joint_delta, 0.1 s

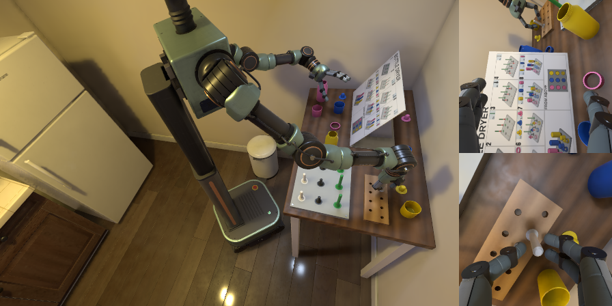R joints 28 28 43 32 -68 -17, 541 -501 65, 15 4 -99, 98 -11 15, 24, tips 0 -21 145, 12 19 146, -12 20 146. L joints 40 -7 37 62 -70 -79, 640 -38 215, 16 -88 -44, -35 36 -86, 126, tips 0 75 145, 12 -74 147, -12 -74 147. Torso joints 941. Base. Camera -36 -755 994, 7 63 -77, 90 -37 -23

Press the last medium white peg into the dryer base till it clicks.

R500501500502500499496t500504499i500497500m500497499
